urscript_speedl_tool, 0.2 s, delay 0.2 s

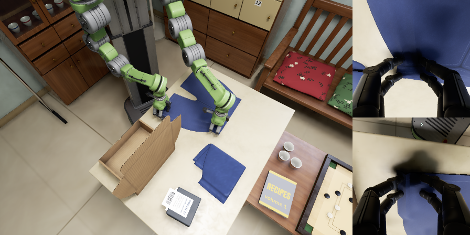R -101 979 618, 1 100 0, 49 0 87, 31, tips 18 -22 147, 18 25 146, -18 25 147, -18 -25 147. L 196 978 520, 0 100 -1, 44 0 90, 32, tips 18 23 146, 18 -24 147, -18 -26 146, -18 27 146. Base. Camera 995, -2 86 51, 100 2 0

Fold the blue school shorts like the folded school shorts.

speedl(in_tool([0.000, 0.000, 0.000, 0.00, 0.00, 0.00]), a=5) # right
rq_move(219) # right
set_thumb([0.000, 0.016, 0.000]) # right
set_index([0.000, -0.010, -0.001]) # right
set_middle([0.000, -0.012, 0.000]) # right
set_ring([0.000, 0.014, 0.000]) # right
speedl(in_tool([0.000, 0.000, 0.000, 0.00, 0.00, 0.00]), a=5) # left
rq_move(220) # left
set_thumb([0.000, -0.014, 0.000]) # left
set_index([0.000, 0.013, 0.000]) # left
set_middle([0.000, 0.011, -0.001]) # left
set_ring([0.000, -0.013, 0.000]) # left
set_base([0.000, 0.000, 0.00])
